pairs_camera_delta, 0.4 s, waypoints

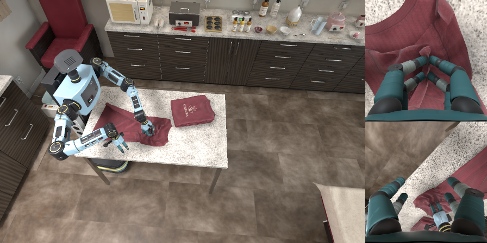R -420 163 1489, 6 51 86, -65 -63 42, 81, tips 19 -48 131, 19 49 131, -19 48 132, -19 -48 131. L -260 88 1744, 22 61 76, -58 71 -41, 0, tips 19 11 129, 19 -6 127, -19 -7 128, -19 9 128. Base. Camera 1540, 1 -56 -83

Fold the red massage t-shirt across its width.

R: position x=+0 y=+0 z=+0 rotation rx=-0.3 ry=-0.2 rz=-0.4 grip=+1 thumb thumb_x=+0 thumb_y=+1 thumb_z=+0 index index_x=+0 index_y=-1 index_z=+0 middle middle_x=+0 middle_y=+0 middle_z=+0 ring ring_x=+0 ring_y=+1 ring_z=+0 | L: position x=+0 y=+2 z=+2 rotation rx=-0.3 ry=+0.4 rz=+0.1 grip=-1 thumb thumb_x=-1 thumb_y=-16 thumb_z=-8 index index_x=+0 index_y=+23 index_z=-14 middle middle_x=+0 middle_y=+25 middle_z=-15 ring ring_x=+0 ring_y=-25 ring_z=-15 | base forward=+0 left=+0 turn_left=+0.0
